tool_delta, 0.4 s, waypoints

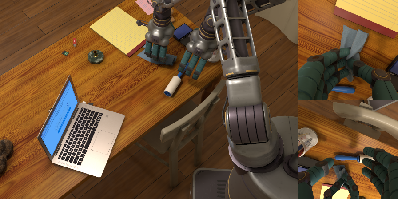R 242 1557 1208, -14 99 8, -43 1 -90, 89, tips 0 -60 232, 37 58 234, 0 57 235, -37 58 235. L 82 1626 1317, -1 100 0, 38 0 93, 0, tips 0 11 230, 37 -7 232, 0 -17 235, -37 -8 232. Camera 1679, 2 84 54, 100 -2 0

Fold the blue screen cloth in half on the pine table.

R500500500500500500501t500499500i500500500m500500500r500500500 L499483502500500500500t500493497i500499500m500509497r500500500
